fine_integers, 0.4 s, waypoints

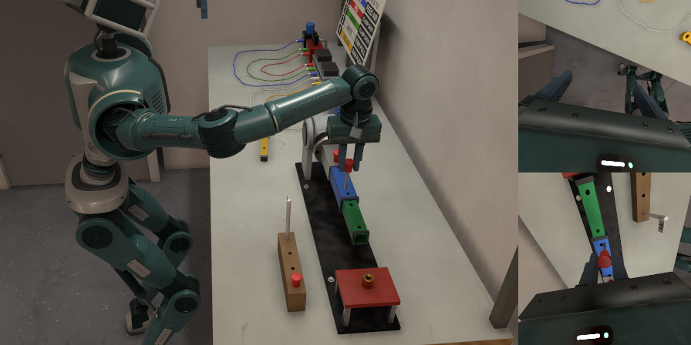R 536 -443 262, 0 1 -100, -99 15 0, 22. L 335 472 345, 0 0 -100, 0 -100 0, 110. Base. Camera 107 -1349 943, 19 79 -58, 97 -23 0
53600,-44271,26245,-20511,23785,96,2230,33451,47154,34501,-31412,-28,-17,11000,0,0,0

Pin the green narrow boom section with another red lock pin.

54857,-43795,25426,-20509,23755,-16,1195,33426,47140,34518,-31419,-28,-16,11000,-14,-22,-2
